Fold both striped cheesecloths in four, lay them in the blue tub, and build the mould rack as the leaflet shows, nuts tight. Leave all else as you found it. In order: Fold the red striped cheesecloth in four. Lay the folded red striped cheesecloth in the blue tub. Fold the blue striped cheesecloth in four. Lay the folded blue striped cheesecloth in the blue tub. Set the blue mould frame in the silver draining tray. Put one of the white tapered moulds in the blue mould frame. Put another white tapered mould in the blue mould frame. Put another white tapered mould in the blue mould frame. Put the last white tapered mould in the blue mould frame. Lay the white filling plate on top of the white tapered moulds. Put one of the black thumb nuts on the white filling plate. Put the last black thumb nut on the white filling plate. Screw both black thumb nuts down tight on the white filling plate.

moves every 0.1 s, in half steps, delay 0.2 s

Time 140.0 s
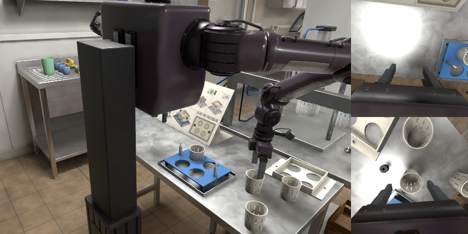C523 R580640460499600500491500400090e602527404 L486627540500600500566500425070e422525559

hold
R498498499
hold
R496500498
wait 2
R496514494
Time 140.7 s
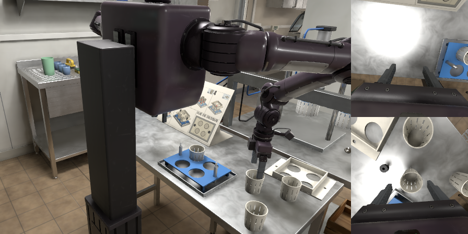C523 R580640460500600500491500400090e602527404 L486627540500600500566500425070e422525559

R494528489501500498500
R495538491
R498540495e498530506
R501534498e497530501
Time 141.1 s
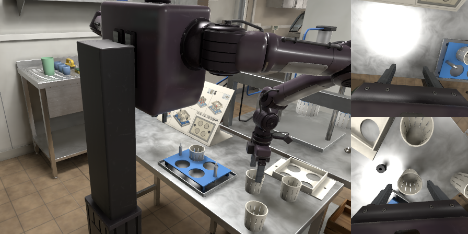C523 R579644459500600500491500400090e602529404 L486627540500600500566500425070e422525559

R501524498e496526498
R499512497
R499504497
hold
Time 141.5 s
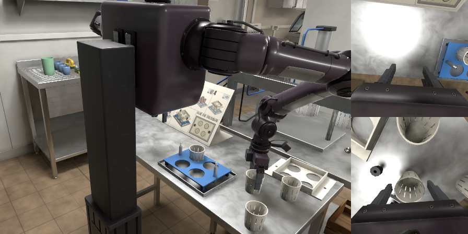C523 R579651459500600500491500400090e602535405 L486627540500600500566500425070e422525559

R498500499500500500460
R499498497500500500460
R499498497500500500460
hold
hold
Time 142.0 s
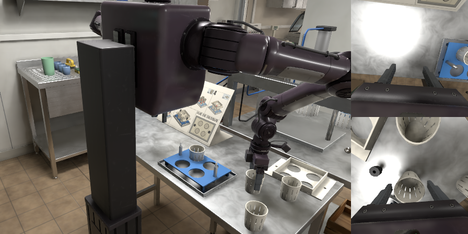C523 R579651459500600500491500400090e602536405 L486627540500600500566500425070e422525559

R499500497500500500460
R499500497500500500490
R499500497502500501490
R499500497502500501490
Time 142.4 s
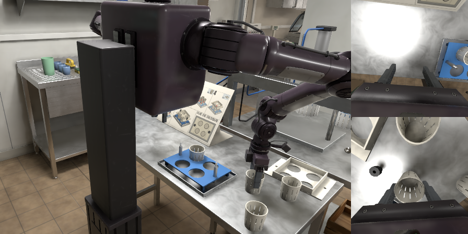C523 R579651459500600500491500400066e602536405 L486627540500600500566500425070e422525559

hold
hold
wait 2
R496476500
R493450501
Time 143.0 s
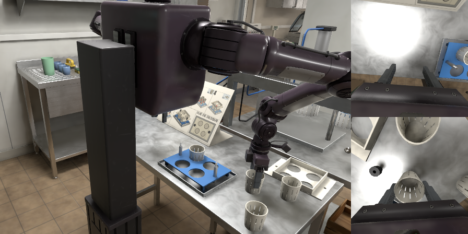C523 R579651459500600501491501400066e602536404 L486627540500600500566500425070e422525559

R490424504
R482408508
R460412518e502460520
R437428526498500499500
